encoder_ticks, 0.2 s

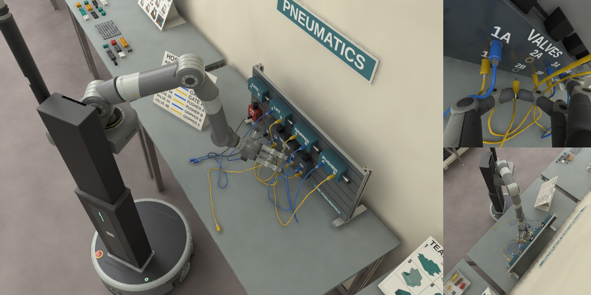R joints 64 64 4 106 23 -56 57, 386 -627 85, 33 -78 -53, -54 -62 57, 5, tips 0 -17 159, 30 96 175, 0 11 162, -30 96 175. Torso joints 953. Base. Camera -719 -960 1515, 57 31 -76, 46 -89 -2
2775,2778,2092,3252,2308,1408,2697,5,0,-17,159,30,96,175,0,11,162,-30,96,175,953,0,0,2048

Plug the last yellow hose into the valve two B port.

2775,2778,2092,3251,2310,1410,2697,0,0,6,144,30,97,175,0,-23,134,-30,96,175,953,0,0,2048
